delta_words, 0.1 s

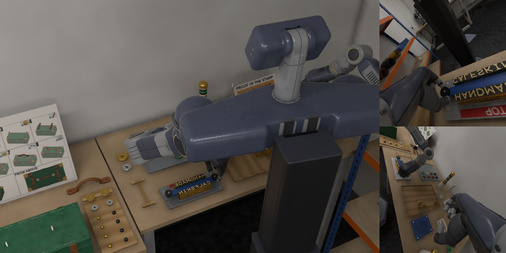R 443 1042 1340, 0 100 0, -90 0 43, 20, tips 17 22 106, 17 71 107, 6 44 75, -10 40 66, -22 39 60. L 100 1306 1205, 5 100 -5, -67 7 74, 10, tips 16 -29 124, 15 -64 125, 6 -45 63, -10 -42 56, -22 -42 51. Base. Camera 2147, 0 66 75, 100 0 0

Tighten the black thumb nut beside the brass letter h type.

R right 0 open 1t500501500m500500500r500500501l500500500 L right 1 up 1 cw 6 close 10t504463482i508539479m500500500r500498499l500500500 B500500500
